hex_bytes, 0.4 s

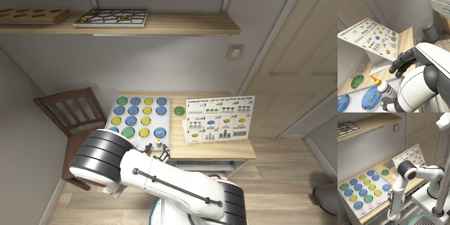R -68 758 356, 17 35 92, 98 0 -18, 66, tips 21 23 177, 33 110 178, 9 110 178, -14 57 94, -30 56 85. Base. Head 0 50. Camera 828, 0 77 64, 100 0 0

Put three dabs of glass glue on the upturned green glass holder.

7E180087F80080080084A800800800800800800800800800800800800800800800800800800800800
